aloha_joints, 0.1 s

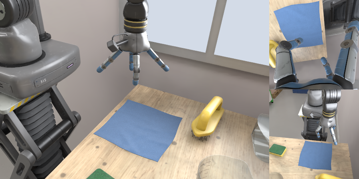R joints -16 25 112 0 44 -107, 362 99 145, -1 -1 -100, -55 83 0, 71, tips 0 -46 123, 96 0 109, 0 38 123, -96 0 109. Torso joints 340. Camera 615 -415 455, -37 76 -54, 89 45 3
[-0.283, 0.432, 1.947, -0.005, 0.771, -1.871, 0.56, 0.000, -0.046, 0.123, 0.096, 0.000, 0.109, 0.000, 0.038, 0.123, -0.096, 0.000, 0.109, 0.340]

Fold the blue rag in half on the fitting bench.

[-0.315, 0.537, 1.992, 0.010, 0.616, -1.956, 0.43, 0.000, -0.039, 0.123, 0.096, 0.000, 0.109, 0.000, 0.027, 0.123, -0.096, 0.000, 0.109, 0.340]
